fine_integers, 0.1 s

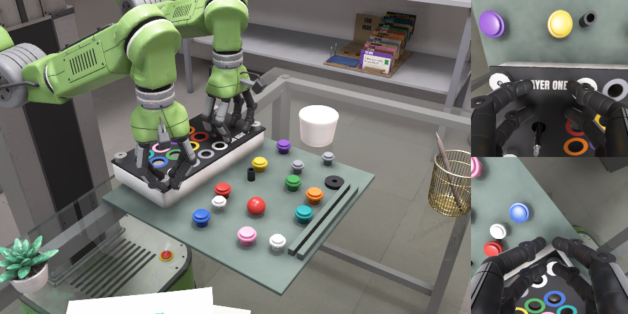R 449 -132 86, 0 0 -100, -66 -75 0, 6, tips 19 -11 146, 18 11 147, -18 11 147, -18 -11 147. L 432 93 67, 0 0 -100, -14 -99 0, 39, tips 19 28 147, 18 -28 146, -18 -27 146, -18 27 147. Base. Camera 912 -600 551, -47 69 -55, 84 55 -2
44926,-13246,8609,-29344,11094,10,631,1880,-1126,14647,1842,1104,14660,-1842,1051,14671,-1842,-1132,14685,43183,9294,6745,31313,-2194,26,3921,1885,2752,14695,1842,-2769,14645,-1842,-2741,14640,-1842,2743,14656,0,0,0

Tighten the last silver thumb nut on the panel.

44950,-13248,8591,-29344,11095,18,641,1884,-1134,14648,1842,1071,14686,-1842,1037,14603,-1842,-1135,14651,43035,9360,6203,31324,-2183,-12,3972,1885,2766,14695,1842,-2812,14661,-1842,-2694,14658,-1842,2774,14678,-2,-15,1
